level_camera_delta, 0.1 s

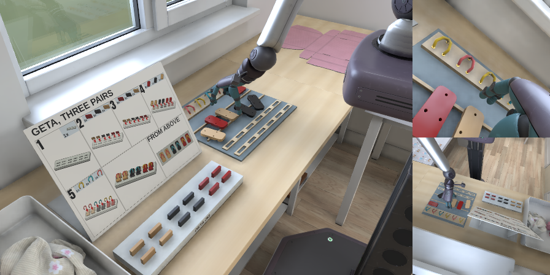R 69 648 1011, 0 100 1, -79 0 61, 94, tips 15 -8 124, 23 102 125, 7 101 125, -10 40 66, -21 39 59. Base. Camera 703, 0 61 79, 100 0 0

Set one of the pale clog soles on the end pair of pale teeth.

R500512500500500500499t500501500i500500500m500500500r500500499l500500500 B500500500
